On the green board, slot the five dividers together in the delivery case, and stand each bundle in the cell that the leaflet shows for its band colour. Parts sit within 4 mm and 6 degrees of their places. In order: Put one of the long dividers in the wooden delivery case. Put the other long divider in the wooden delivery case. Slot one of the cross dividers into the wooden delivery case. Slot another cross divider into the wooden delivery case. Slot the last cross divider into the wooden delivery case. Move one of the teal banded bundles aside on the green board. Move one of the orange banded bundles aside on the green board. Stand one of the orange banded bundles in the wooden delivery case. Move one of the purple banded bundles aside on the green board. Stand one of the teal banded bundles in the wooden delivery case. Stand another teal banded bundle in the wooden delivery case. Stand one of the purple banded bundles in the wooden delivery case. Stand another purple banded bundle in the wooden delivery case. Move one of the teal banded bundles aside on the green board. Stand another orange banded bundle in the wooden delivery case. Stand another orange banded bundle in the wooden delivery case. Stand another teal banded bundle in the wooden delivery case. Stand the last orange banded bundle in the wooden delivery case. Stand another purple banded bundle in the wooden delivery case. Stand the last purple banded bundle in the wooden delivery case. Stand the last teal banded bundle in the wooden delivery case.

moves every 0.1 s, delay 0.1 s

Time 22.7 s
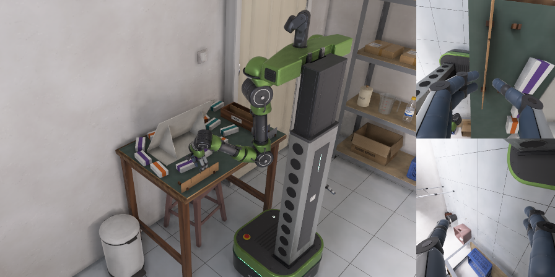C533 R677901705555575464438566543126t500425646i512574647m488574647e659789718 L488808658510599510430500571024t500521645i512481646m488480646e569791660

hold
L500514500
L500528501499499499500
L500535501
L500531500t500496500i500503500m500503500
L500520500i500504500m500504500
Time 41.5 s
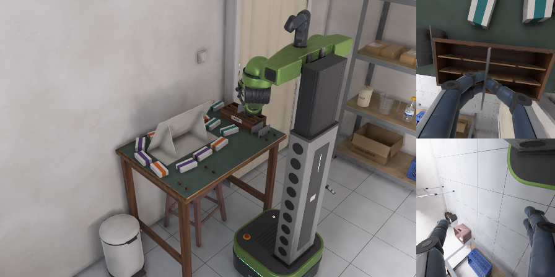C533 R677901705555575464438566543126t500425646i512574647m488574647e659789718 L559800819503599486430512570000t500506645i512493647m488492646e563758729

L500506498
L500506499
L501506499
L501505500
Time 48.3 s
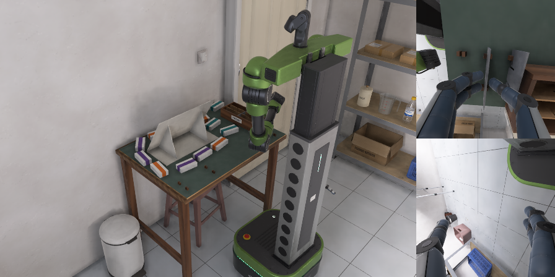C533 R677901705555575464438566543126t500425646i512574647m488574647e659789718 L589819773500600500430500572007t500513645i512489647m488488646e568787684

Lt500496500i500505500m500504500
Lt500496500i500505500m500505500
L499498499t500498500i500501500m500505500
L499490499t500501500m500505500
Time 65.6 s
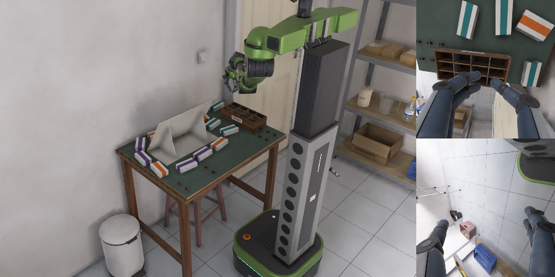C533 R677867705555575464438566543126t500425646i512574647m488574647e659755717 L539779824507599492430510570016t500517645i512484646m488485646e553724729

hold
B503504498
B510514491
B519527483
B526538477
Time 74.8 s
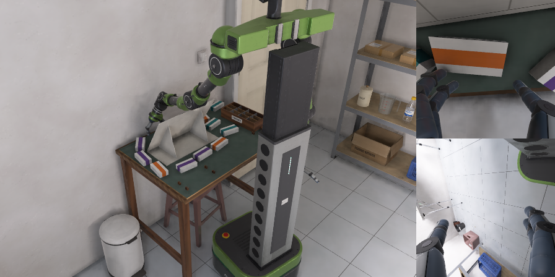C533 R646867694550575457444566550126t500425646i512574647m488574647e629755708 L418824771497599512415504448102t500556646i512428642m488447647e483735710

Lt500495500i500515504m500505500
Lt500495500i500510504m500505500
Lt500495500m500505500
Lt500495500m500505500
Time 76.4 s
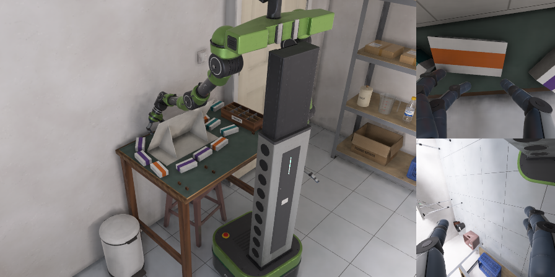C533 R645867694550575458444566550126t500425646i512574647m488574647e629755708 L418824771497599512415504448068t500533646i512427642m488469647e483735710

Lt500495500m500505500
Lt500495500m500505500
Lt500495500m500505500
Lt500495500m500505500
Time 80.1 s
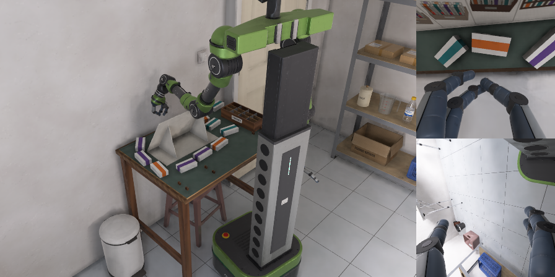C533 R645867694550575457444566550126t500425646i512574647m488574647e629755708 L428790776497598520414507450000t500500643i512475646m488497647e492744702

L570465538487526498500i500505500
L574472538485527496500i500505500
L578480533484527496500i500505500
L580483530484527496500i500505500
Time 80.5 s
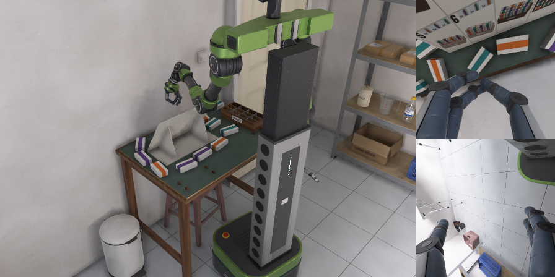C533 R645867694550575457444566550126t500425646i512574647m488574647e629755708 L452780789503600504403504476000t500500643i512481647m488497647e499741712

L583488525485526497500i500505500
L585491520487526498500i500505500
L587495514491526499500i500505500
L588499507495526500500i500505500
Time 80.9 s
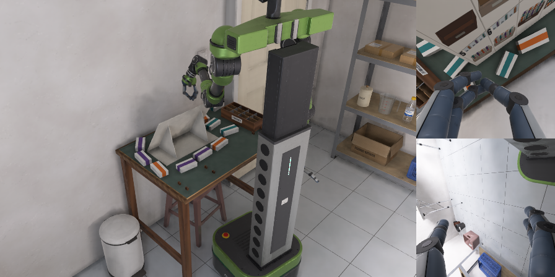C533 R645867694550575457444566550126t500425646i512574647m488574647e629755708 L476777795504599489400504502000t500500643i512486647m488497647e506738718

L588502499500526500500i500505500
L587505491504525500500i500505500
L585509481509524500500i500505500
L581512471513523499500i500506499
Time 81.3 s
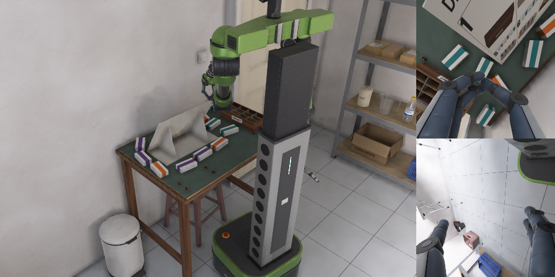C533 R646867694550575457444566550126t500425646i512574647m488574647e629755708 L504778796500599488405503531000t500500643i512490647m488498646e519742714

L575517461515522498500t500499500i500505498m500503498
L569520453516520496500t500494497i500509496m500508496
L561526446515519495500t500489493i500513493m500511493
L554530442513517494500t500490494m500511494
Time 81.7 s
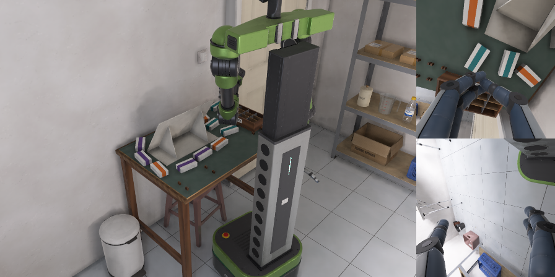C533 R646867694550575457444566550126t500425646i512574647m488574647e629755708 L529784784500600505415498553000t500498642i512493647m488498646e526752694

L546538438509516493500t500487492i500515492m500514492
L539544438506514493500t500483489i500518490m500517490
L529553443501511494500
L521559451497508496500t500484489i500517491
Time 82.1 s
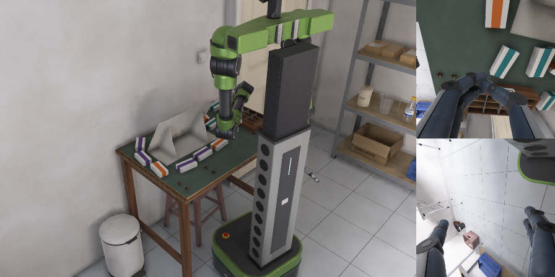C533 R645867694550575457444566550126t500425646i512574647m488574647e629755708 L546799762509599514427497568000t500496641i512495645m488500645e521758664

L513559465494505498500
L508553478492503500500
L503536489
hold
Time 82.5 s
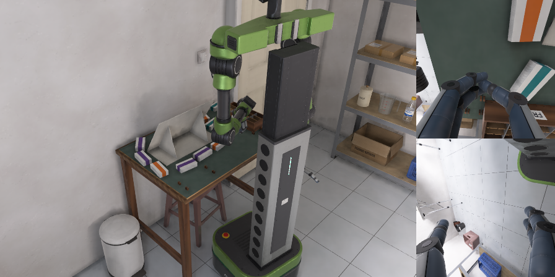C533 R645867694550575457444566550126t500425646i512574647m488574647e629755708 L550816753511599507430503571000t500496641i512496645m488500645e519758659

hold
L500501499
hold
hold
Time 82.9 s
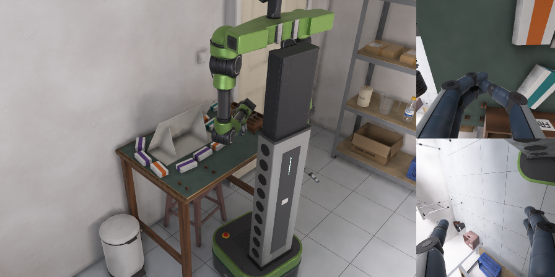C533 R645867694550575457444566550126t500425646i512574647m488574647e629755708 L550818753511599506430503571000t500496641i512496645m488500645e519758659

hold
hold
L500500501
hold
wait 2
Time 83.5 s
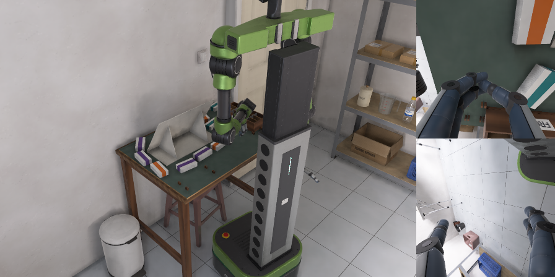C533 R645867694550575457444566550126t500425646i512574647m488574647e629755708 L550818753511599506430503571000t500496641i512496645m488500645e519758659

L494482508498499505500t500485490m500516491
L488464517496498510500t500499498i500504497m500503497
L477448532493497516500t500526505i500483502m500477502
L469443541492497520500t500540505i500469502m500462502
L461443549490496523500t500544505m500465502
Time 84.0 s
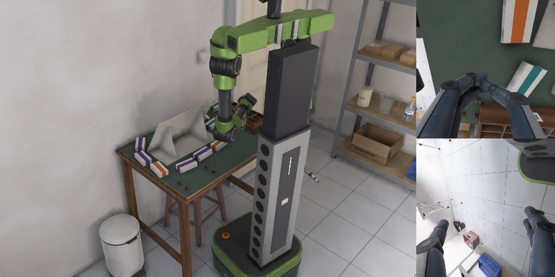C533 R645867694550575458444566550126t500425646i512574647m488574647e629755708 L545807759499600501429498570000t500506642i512489645m488492645e524758670

L456444552490496524500t500530501i500474500m500473500
L452445552490496524500
L450446552491496524500
L448447551491496523500i500496500
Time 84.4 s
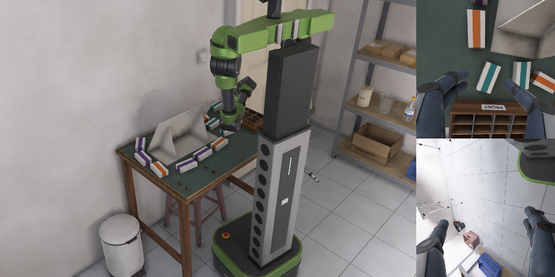C533 R646867694550575457444566550126t500425646i512574647m488574647e629755708 L530789776474596490428487568067t500543646i512460647m488459647e530752692

L447449550491496523500
L445451549491496523500
L445456547491496522500
L451471539493496520500
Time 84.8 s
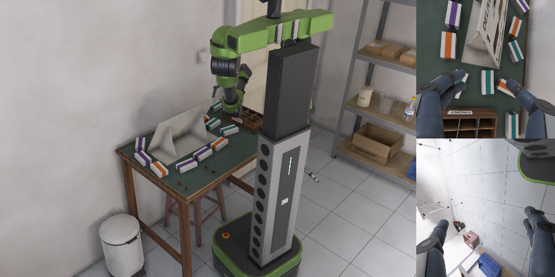C533 R646867694550575457444566550126t500425646i512574647m488574647e629755708 L512772793451585478429476566070t500544645i512457647m488458646e532742713

L460486530494497517500
L474497517
L487500507
L496500501500500502500
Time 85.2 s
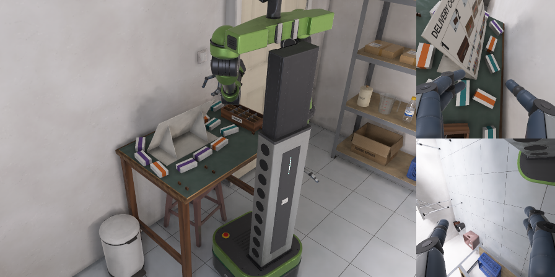C533 R645867694550575457444566550126t500425646i512574647m488574647e629755708 L499767802439573470431469566070t500544645i512457647m488458646e531735722

hold
hold
hold
L486504501501498494500t500499500
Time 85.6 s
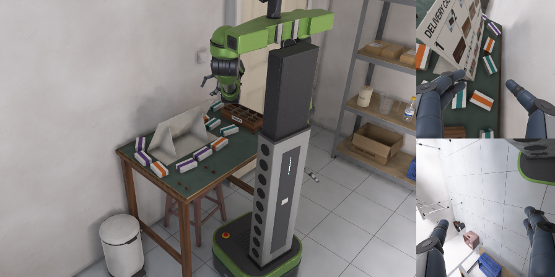C533 R646867694550575457444566550126t500425646i512574647m488574647e629755708 L499767802438572470432468566070t500544645i512457647m488458646e531735722

L472509502502496488500
L456523502504494482500
L448536500505493480500
L443547496507491479500
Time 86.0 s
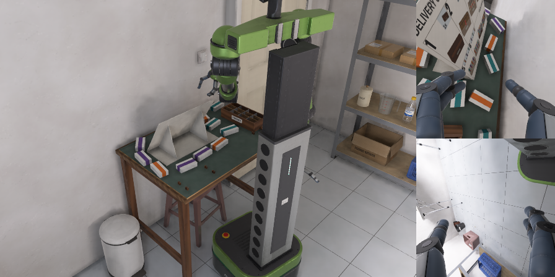C533 R646867694550575457444566550126t500425646i512574647m488574647e629755708 L490772804449581470425476562069t500544645i512457647m488458646e523734723

L442551493508489478500
L441551488510487478500
L442549484510485478500
L444547479511482478500
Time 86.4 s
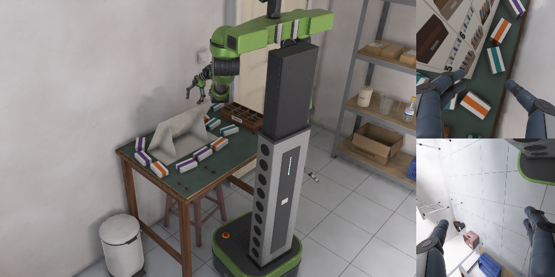C533 R645867694550575457444566550126t500425646i512574647m488574647e629755708 L472789802474592472414491550069t500544645i512457647m488458646e510735722

L448545476511481479500
L459544477510482482500
L471540480507485486500
L485528487505490491500
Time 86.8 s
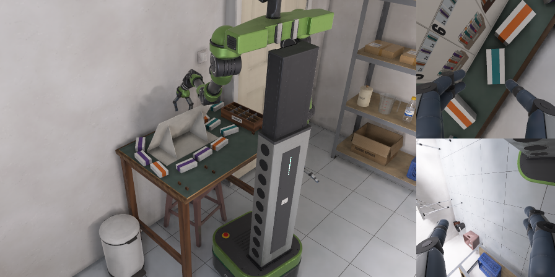C533 R645867694550575457444566550126t500425646i512574647m488574647e629755708 L456804795501598480405508531069t500544645i512457647m488458646e499735719

hold
L498504497501498499500
hold
hold
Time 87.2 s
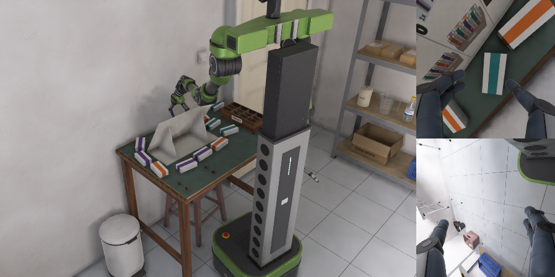C533 R645867694550575457444566550126t500425646i512574647m488574647e629755708 L454810793508598483404512525069t500544645i512457647m488458646e497735719

hold
L495513501507499504500
L490524501512497507500
L491525500512497507500
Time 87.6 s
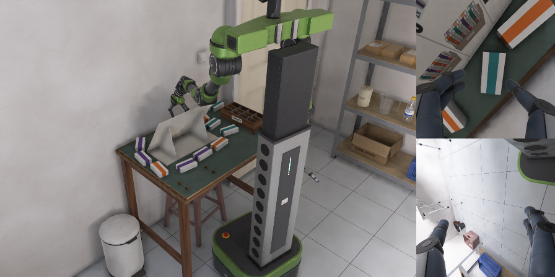C533 R645867694550575457444566550126t500425646i512574647m488574647e629755708 L452813793505599488403508524069t500544645i512457647m488458646e498737717

hold
hold
L499501499501500501500
hold
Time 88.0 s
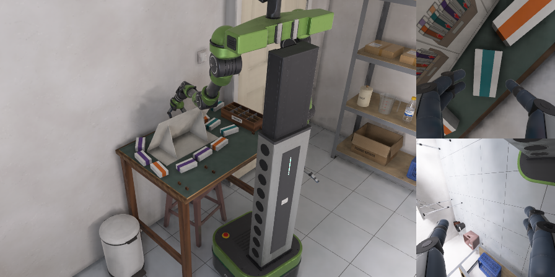C533 R645867694550575457444566550126t500425646i512574647m488574647e629755708 L451817793501600495403503523069t500544645i512457647m488458646e498739714

L500499499
L500504499
L500512500
L500519500
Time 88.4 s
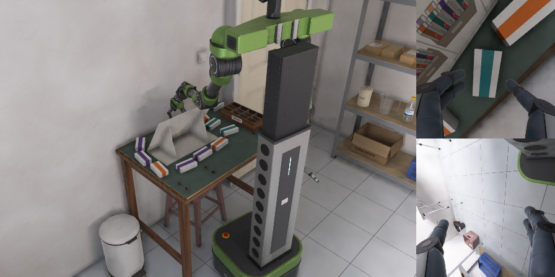C533 R645867694550575457444566550126t500425646i512574647m488574647e629755708 L451817793501600495403502523069t500544645i512457647m488458646e498739715

L500523500
L500522500
L500519499
L500514499t500495500i500505500m500505500
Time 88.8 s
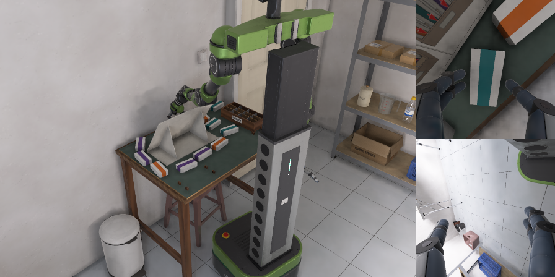C533 R645867694550575457444566550126t500425646i512574647m488574647e629755708 L451826794501600495403502523069t500544645i512457647m488458646e496734719

hold
Lt500495500i500505500m500505500
Lt500495500i500505500m500505500
Lt500495500i500505500m500505500
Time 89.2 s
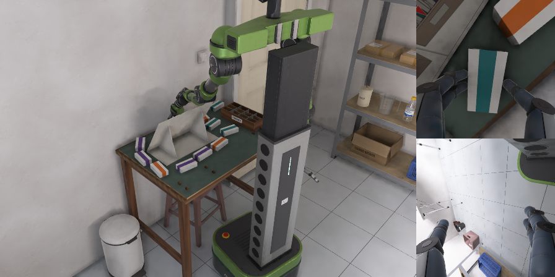C533 R645867694550575457444566550126t500425646i512574647m488574647e629755708 L451828794501600495403502523058t500538645i512462647m488463646e496733721

Lt500495500i500505500m500505500
Lt500495500i500505500m500505500
Lt500499500i500501500m500501500
Lt500489498i500508499m500508499
Lt500478493i500517496m500516496
Lt500471490i500523494m500522494
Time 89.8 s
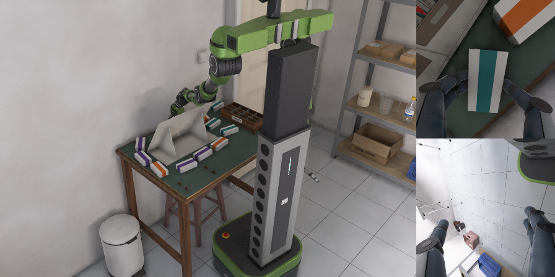C533 R645867694550575457444566550126t500425646i512574647m488574647e629755708 L451828794501600495403502523050t500533645i512466647m488466647e496733721

Lt500473491m500522494
Lt500473491i500524494m500524494
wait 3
L500494499
L500485499
L500475499
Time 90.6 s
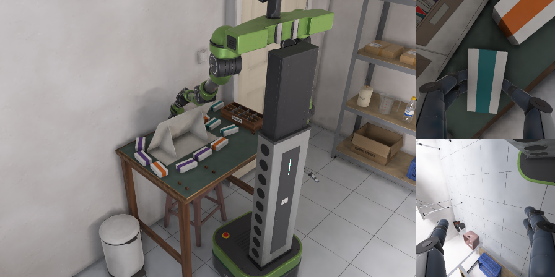C533 R645867694550575457444566550126t500425646i512574647m488574647e629755708 L451827794501600495403502523049t500532645i512466647m488466646e496734720

L501467499
L504462497496501498500
L510459496490502494500
L512465496488503492500
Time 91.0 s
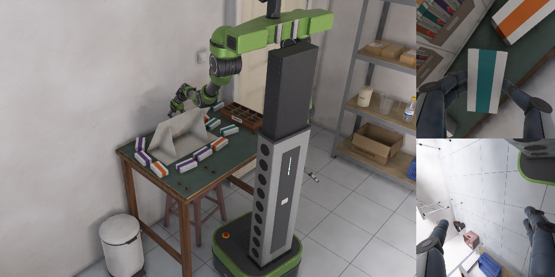C533 R645867694550575457444566550126t500425646i512574647m488574647e629755708 L451817793502600493403503523049t500532645i512466647m488466646e498737716

L509477497
hold
hold
hold
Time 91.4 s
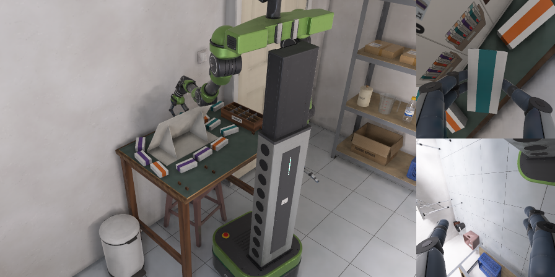C533 R645867694550575457444566550126t500425646i512574647m488574647e629755708 L454810793508598484404512525049t500532645i512466647m488466646e497736718

hold
hold
hold
L503493502502503503500
L509486505505506505500
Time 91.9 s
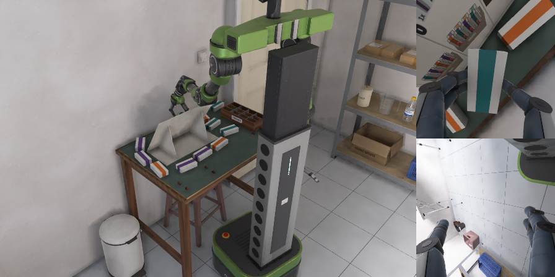C533 R645867694550575457444566550126t500425646i512574647m488574647e629755708 L454810793508598484404512525049t500532645i512466647m488466646e497735718

L525476513505514509500
L541469520504521512500
L556466526501527513500
L566468527499530513500
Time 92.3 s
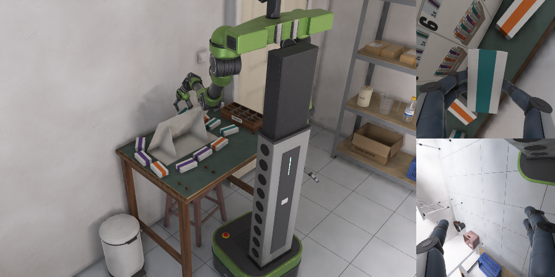C533 R645867694550575457444566550126t500425646i512574647m488574647e629755708 L464801799493599488410499544049t500532645i512466647m488466646e506741714

L572472524497531513500
L576476518497531513500
L578481509497531512500
L580484501498531510500
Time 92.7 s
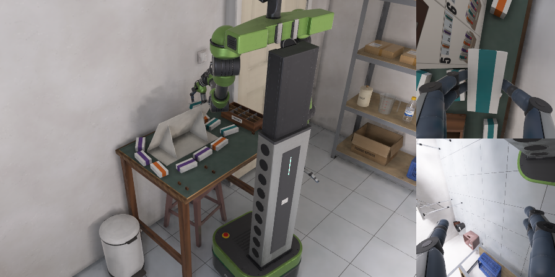C533 R645867694550575457444566550126t500425646i512574647m488574647e629755708 L488792806475596491432489573049t500532645i512466647m488466646e518743712

L580489489498531509500
L579493480500530507500
L575499468501529505500
L570504459501528502500
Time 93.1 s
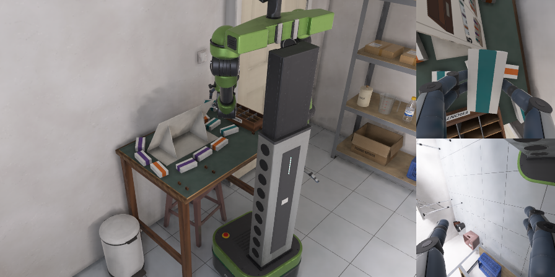C533 R646867694550575457444566550126t500425646i512574647m488574647e629755708 L514790802464593501462485591049t500532645i512466647m488466646e526750700

L564509449500527499500
L558513442500525497500
L551517436499523495500
L545520432498522494500
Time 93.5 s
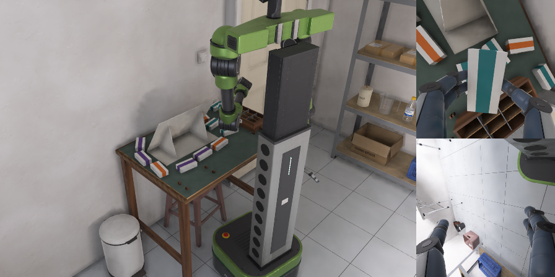C533 R645867694550575457444566550126t500425646i512574647m488574647e629755708 L534793785467594512491484598049t500532645i512466647m488466646e526756680

L539523430496520492500
L534525428494519491500
L528527427492517490500
L524530426491515490500
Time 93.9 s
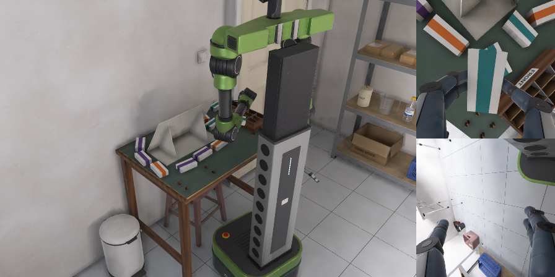C533 R645867694550575457444566550126t500425646i512574647m488574647e629755708 L547801762478597513512489599049t500532645i512466647m488466646e519758660

L520533426489513490500
L516536429488511490500
L512538439487507491500
L508536452487504492500
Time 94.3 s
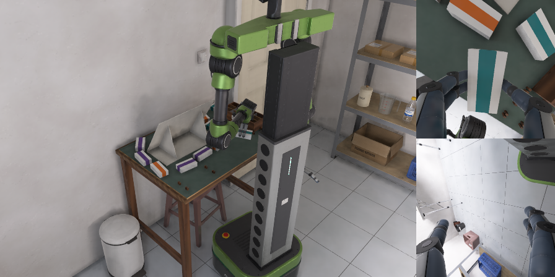C533 R645867694550575457444566550126t500425646i512574647m488574647e629755708 L553812739489599504525499597049t500532645i512466647m488466646e511757646

L504527470
L502514485494501497500
hold
L500501499499500499500
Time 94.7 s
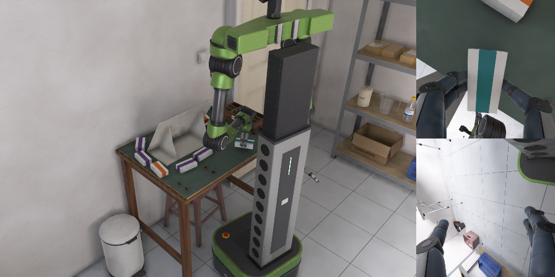C533 R645867694550575457444566550126t500425646i512574647m488574647e629755708 L554819731493600495526506596049t500532645i512466647m488466646e509756643

hold
hold
hold
L500508500501500500500
L500516500502500500500
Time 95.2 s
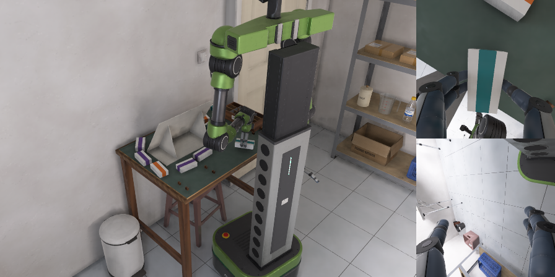C533 R645867694550575457444566550126t500425646i512574647m488574647e629755708 L554820731494600496526506596049t500532645i512466647m488466646e509756643

L500520500
L499519500502500500500
L500515500
L500512500t500480495i500519496m500519496
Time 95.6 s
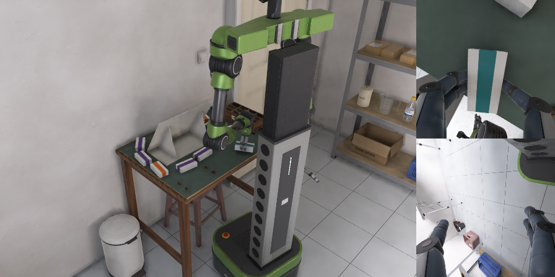C533 R645867694550575457444566550126t500425646i512574647m488574647e629755708 L554826731494600497526504596049t500532645i512466647m488466646e509756643

L500508500t500493499i500507499m500506499
Lt500501500i500499500m500499500
Lt500502500i500498500m500498500
Lt500503500i500497500m500497500
Lt500504500i500496500m500496500
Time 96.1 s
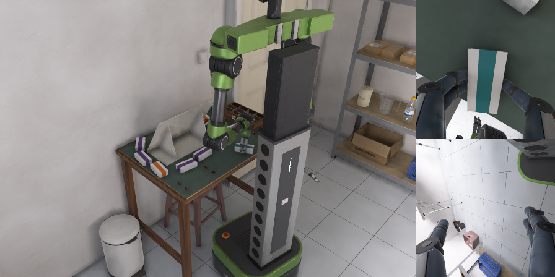C533 R645867694550575457444566550126t500425646i512574647m488574647e629755708 L554828731494600498526504596053t500534645i512464647m488464646e509756643

Lt500507500i500495500m500494500
Li500497500m500497500
hold
Lt500501501
